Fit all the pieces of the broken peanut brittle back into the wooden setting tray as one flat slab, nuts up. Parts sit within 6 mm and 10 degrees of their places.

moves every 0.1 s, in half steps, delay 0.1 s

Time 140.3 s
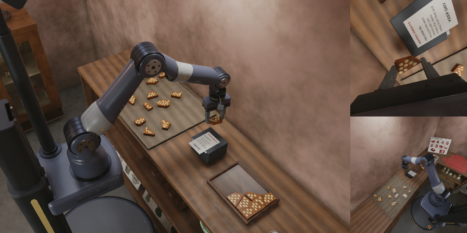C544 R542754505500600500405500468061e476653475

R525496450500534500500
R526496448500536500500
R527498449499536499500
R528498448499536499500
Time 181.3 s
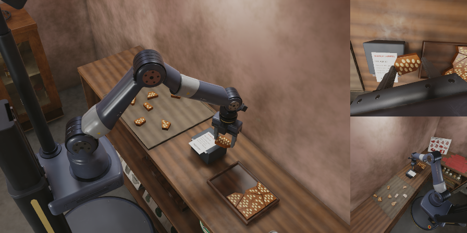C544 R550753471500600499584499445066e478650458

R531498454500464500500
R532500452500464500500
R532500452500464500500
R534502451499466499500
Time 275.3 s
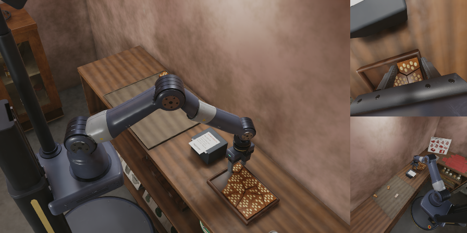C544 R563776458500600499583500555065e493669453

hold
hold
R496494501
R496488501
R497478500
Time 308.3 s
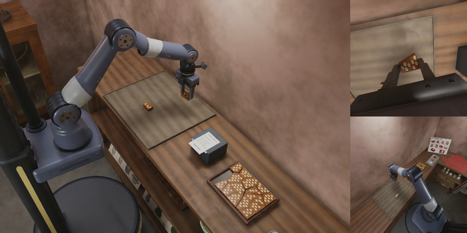C544 R512753547500600500565500424049e448652513

R526500426500536500500
R527500428500534500500
R528498429500534500500
R527496431500536500500
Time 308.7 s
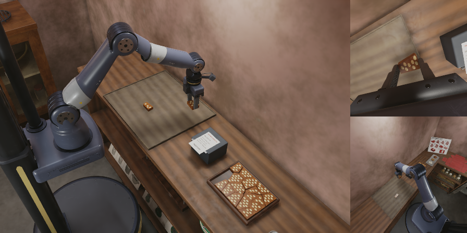C544 R519753530500600500542500409049e451651505

R525494432499536499500
R527494431499536499500
R527496431500534500500
R527500431500534500500
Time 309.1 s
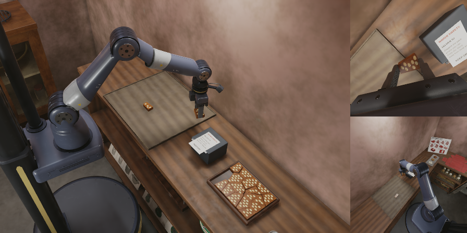C544 R525753515500600499515499401049e454652498

R527502434500536500500
R525500435499536499500
R524498433499534499500
R525498429500534500500
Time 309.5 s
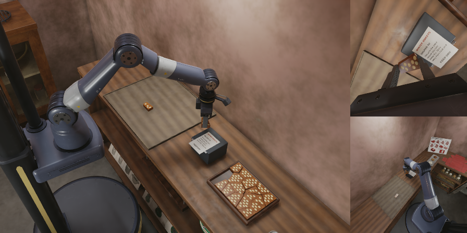C544 R531753500500600499488499401049e457655491

R528498427500536500500
R530496425499536499500
R528494429499534499500
R531498427500534500500
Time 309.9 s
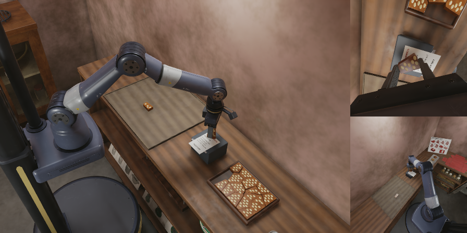C544 R538753485500600499462499408049e461659484

R533500425500536500500
R533506423499536499500
R530512422500534497500
R530518428501530499500
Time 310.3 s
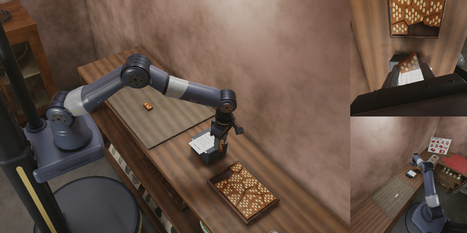C544 R545753468500600499438499422049e466666475

R529522434500528500500
R523530445499524499500
R514536461499520499500
R506538479499514499500
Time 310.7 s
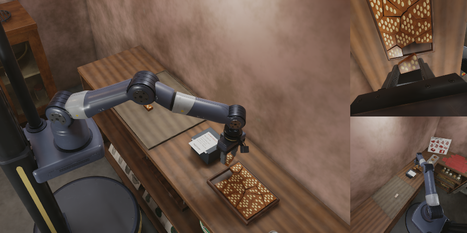C544 R552759453500600500423500437049e471678468

R502538490500510500500
R499530496500506500500
R497524497
R497518500
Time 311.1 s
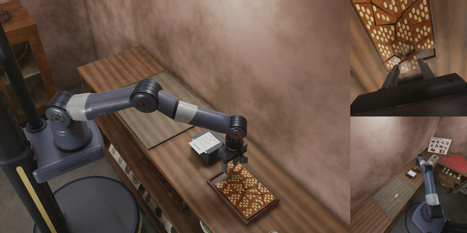C544 R553767450500600500417499444049e473684466

R497514500
R497510500
R497506500
R497504500
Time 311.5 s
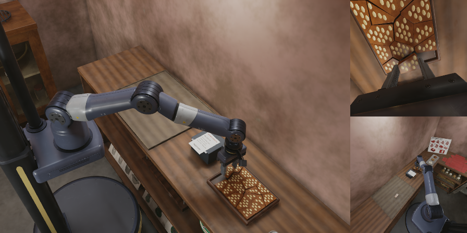C544 R553771450500600499417500444049e474686466

R497502500
hold
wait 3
R497498503
hold
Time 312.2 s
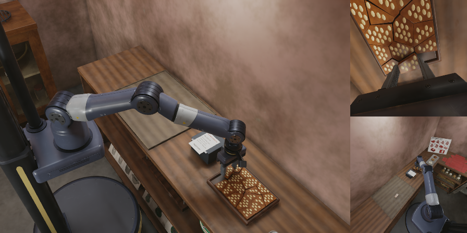C544 R553772450500600500417500443049e474686466

hold
hold
R496500501
hold
R494500502
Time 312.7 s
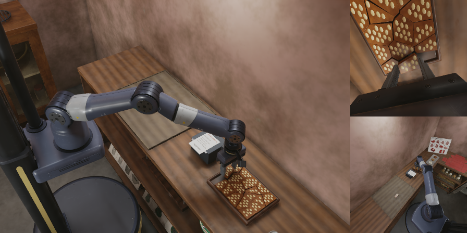C544 R552772450500600500417499443049e474686466

R494502502
R496504501
R499504501
R497504500
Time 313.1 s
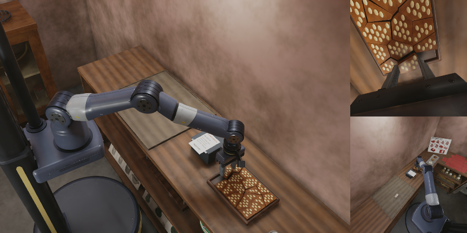C544 R552773451500600499417500443049e474685466

R499504499
hold
R499500499
hold
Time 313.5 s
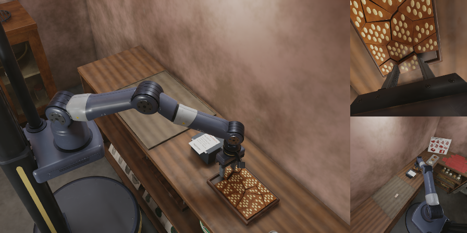C544 R552774451500600500418499443049e474686466

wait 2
R499498499
hold
R500500500
R500500500
R500502500
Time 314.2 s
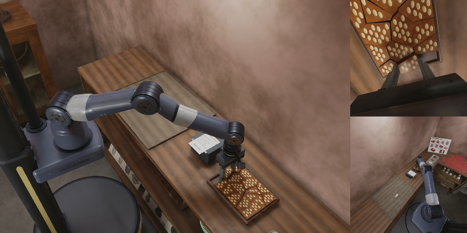C544 R552775450500600500417500443049e474686466

hold
R499502499
hold
hold
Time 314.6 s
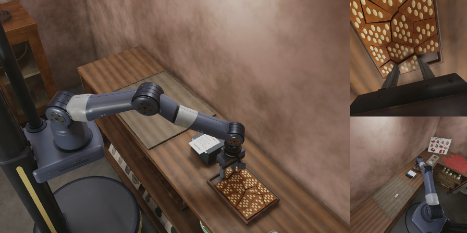C544 R552775450500600499418500443049e474687466

hold
R497498500500502500509
hold
hold
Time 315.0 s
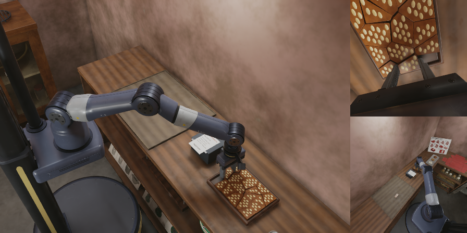C544 R552776450500600500417499444050e474687466

R499498501500500500514
R499498501500500500509
hold
hold
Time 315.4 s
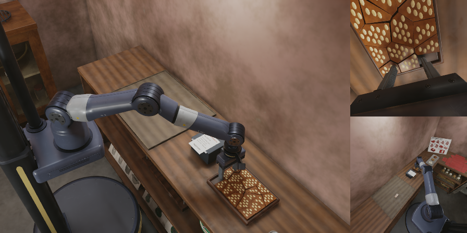C544 R552776450500600500417499444064e474688466

hold
hold
R497494500
R497488500
R497478500
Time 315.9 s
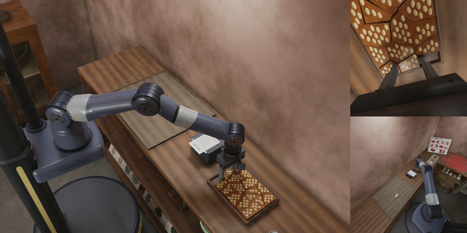C544 R552775450500600500417499444059e474687466

R497468500
R496462504500496500500
R492458509500492500500
R482454522500488500500
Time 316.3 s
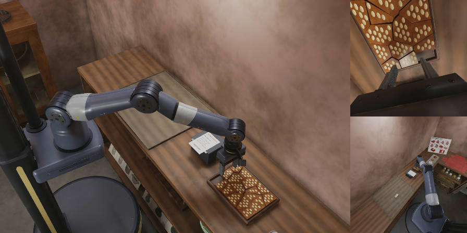C544 R552769450500600500418499443059e473684466

R470454535500484500500
R455456548500478500500
R445460559500474500500
R438472569500472500500
